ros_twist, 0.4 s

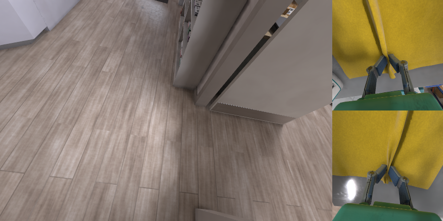R 511 -67 336, 0 0 -100, 100 4 0, 7. L 501 162 336, 0 0 -100, -100 -4 0, 6. Base. Camera -3029 -1567 853, 7 53 -85, 97 17 19

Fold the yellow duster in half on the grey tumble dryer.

right_twist: {linear: {x: 0.002, y: -0.005, z: 0.113}, angular: {x: 0.00, y: 0.00, z: 0.00}}
right_gripper: {position: 0.006}
left_twist: {linear: {x: 0.001, y: -0.005, z: 0.113}, angular: {x: 0.00, y: 0.00, z: 0.00}}
left_gripper: {position: 0.000}
cmd_vel: {linear: {x: 0.000, y: 0.000}, angular: {z: 0.000}}
